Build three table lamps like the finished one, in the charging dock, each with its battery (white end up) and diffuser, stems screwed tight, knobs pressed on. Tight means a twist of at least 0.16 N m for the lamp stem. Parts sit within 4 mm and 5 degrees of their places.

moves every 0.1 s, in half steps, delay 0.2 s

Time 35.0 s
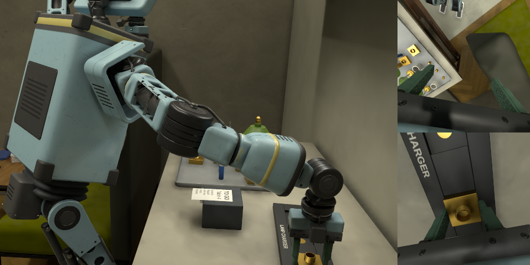C516 R570630449499600501600501490055e498551447 L439540667500600500436500577110e363475671

R497504497
R496502498
R494500499
R494498499
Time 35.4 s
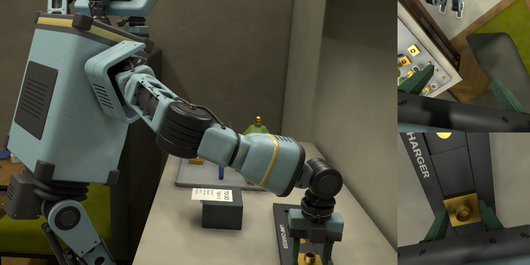C516 R570630449500600501599500490055e497551446 L440540666500600500436500577110e363475671

R496498500
R497502501
R497504501
R497506501501502503500
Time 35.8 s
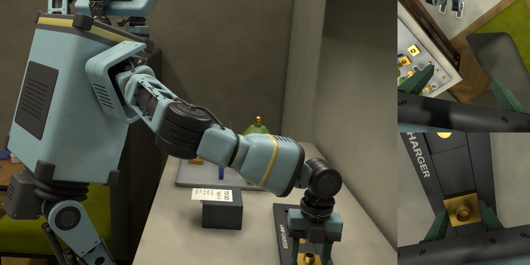C516 R570630449500600501599500489055e496551446 L440540666500600500436500577110e363475671

R496506505
R494504508
R495504506
R496504505
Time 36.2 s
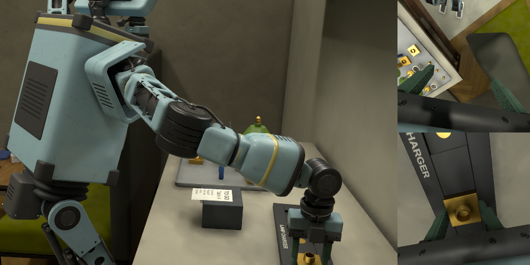C516 R570630449500600500599500489055e496550446 L440540666500600500436500577110e363475671

R497504503
R499504502500500500500
hold
R497504497499498497500
R494502495
